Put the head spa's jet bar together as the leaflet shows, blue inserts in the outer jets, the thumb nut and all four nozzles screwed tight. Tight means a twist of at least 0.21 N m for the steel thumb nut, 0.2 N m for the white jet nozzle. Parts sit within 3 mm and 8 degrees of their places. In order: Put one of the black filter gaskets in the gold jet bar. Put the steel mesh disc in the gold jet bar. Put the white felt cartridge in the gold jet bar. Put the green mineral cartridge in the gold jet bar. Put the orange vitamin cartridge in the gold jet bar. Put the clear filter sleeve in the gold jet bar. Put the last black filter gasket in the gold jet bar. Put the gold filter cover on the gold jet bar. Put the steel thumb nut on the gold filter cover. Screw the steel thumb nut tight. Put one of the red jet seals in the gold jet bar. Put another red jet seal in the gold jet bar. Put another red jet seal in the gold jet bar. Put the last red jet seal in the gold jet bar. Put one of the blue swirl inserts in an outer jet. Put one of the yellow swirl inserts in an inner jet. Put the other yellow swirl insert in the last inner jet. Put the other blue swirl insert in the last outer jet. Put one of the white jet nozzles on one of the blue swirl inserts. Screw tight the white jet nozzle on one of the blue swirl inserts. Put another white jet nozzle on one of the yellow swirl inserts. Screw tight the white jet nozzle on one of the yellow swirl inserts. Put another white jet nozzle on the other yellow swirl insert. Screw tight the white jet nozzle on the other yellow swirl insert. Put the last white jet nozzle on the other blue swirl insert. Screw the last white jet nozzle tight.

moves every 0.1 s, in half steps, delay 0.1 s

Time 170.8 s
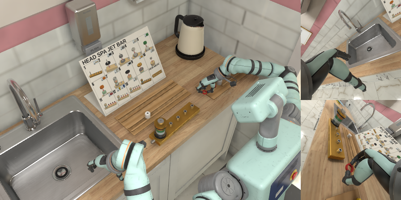C547 R565764501488599498401488492012t514520590i515553592m505537559e665742510 L466713365499600500593501462081t513510603i518411604m503410605e509714302

R424478426500500509500e406514516
R425482428499500507500e404512508
R428488426499500507500
R433496425499500507500
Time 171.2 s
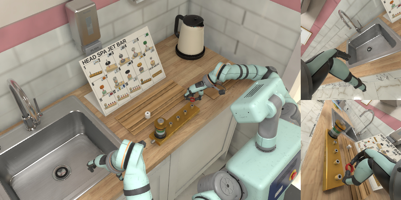C547 R547760485483599498402483492012t514520590i515553592m505537559e645745514 L466713365499600500593501462081t513510603i518411604m503410605e509715302

R435502426498500508500
R436506431498500508500
R439508436499498507500
R451508450499498507500
